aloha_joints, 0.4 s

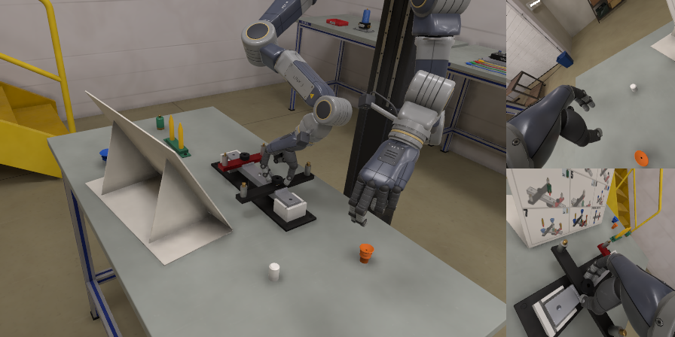R joints -25 57 -93 58 44 -104 151, 379 74 82, 0 0 -100, 47 -88 0, 33, tips 16 21 124, 25 68 125, 6 69 125, -10 42 57, -22 42 51. L joints 70 12 -36 109 18 -82 -15, 421 399 195, 0 0 -100, -97 -24 0, 44, tips 15 -17 124, 23 -76 126, 6 -76 125, -10 -40 66, -21 -39 59. Torso joints 771. Base. Camera 962 791 635, -50 -71 -50, -83 55 5
[1.223, 0.205, -0.631, 1.900, 0.315, -1.438, -0.259, 0.46, 0.015, -0.017, 0.124, 0.023, -0.076, 0.126, 0.006, -0.076, 0.125, -0.010, -0.040, 0.066, -0.021, -0.039, 0.059, -0.435, 0.996, -1.617, 1.006, 0.770, -1.807, 2.631, 0.34, 0.016, 0.021, 0.124, 0.025, 0.068, 0.125, 0.006, 0.069, 0.125, -0.010, 0.042, 0.057, -0.022, 0.042, 0.051, 0.771, 0.000, 0.000, 0.000]

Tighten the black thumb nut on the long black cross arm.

[1.222, 0.208, -0.631, 1.901, 0.316, -1.441, -0.257, 0.46, 0.015, -0.018, 0.124, 0.024, -0.077, 0.126, 0.006, -0.077, 0.125, -0.010, -0.040, 0.066, -0.021, -0.039, 0.058, -0.162, 1.097, -2.006, 1.451, 0.515, -1.454, 2.159, 0.39, 0.015, 0.021, 0.124, 0.024, 0.073, 0.125, 0.007, 0.073, 0.125, -0.010, 0.040, 0.063, -0.022, 0.040, 0.057, 0.770, 0.000, 0.000, 0.000]
